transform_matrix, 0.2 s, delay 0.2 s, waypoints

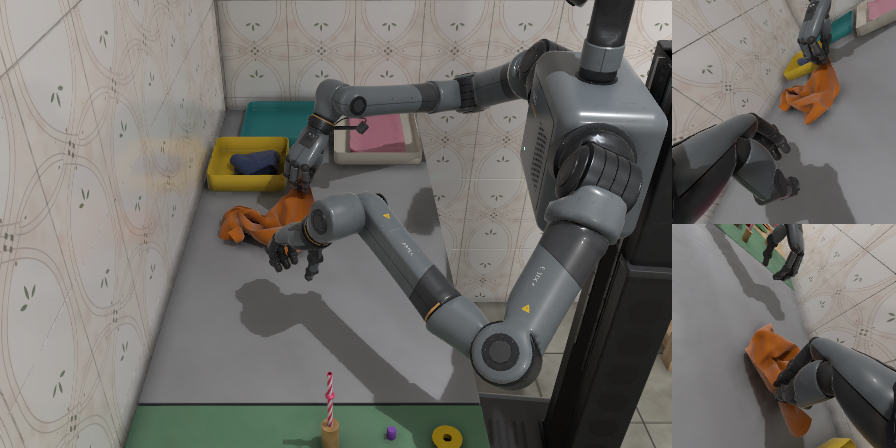R 591 -212 904, 15 -8 -99, 47 88 0, 0, tips 15 42 124, 24 51 125, 6 52 125, -13 47 121. L 554 106 919, 6 -5 -100, -76 64 -7, 35, tips 17 -21 123, 26 -73 125, 6 -73 124, -15 -73 121. Base. Camera 379 1099 1734, 8 -81 -58, -99 -10 0
right matrix: -0.872 0.466 0.151 0.591 0.459 0.885 -0.079 -0.212 -0.170 0.000 -0.985 0.904; gripper: 0.000; thumb: 0.015 0.042 0.124; index: 0.024 0.051 0.125; middle: 0.006 0.052 0.125; ring: -0.013 0.047 0.121
left matrix: -0.642 -0.764 0.055 0.554 -0.766 0.640 -0.049 0.106 0.002 -0.074 -0.997 0.919; gripper: 0.035; thumb: 0.017 -0.021 0.123; index: 0.026 -0.073 0.125; middle: 0.006 -0.073 0.124; ring: -0.015 -0.073 0.121
base: 0.000 0.000 0.000

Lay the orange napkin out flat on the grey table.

right matrix: -0.871 0.468 0.150 0.588 0.461 0.884 -0.078 -0.217 -0.169 0.001 -0.986 0.898; thumb: 0.021 0.074 0.108; index: 0.022 0.031 0.116; middle: 0.006 0.042 0.120
left matrix: -0.640 -0.766 0.057 0.554 -0.768 0.638 -0.049 0.106 0.001 -0.076 -0.997 0.919; index: 0.026 -0.073 0.124
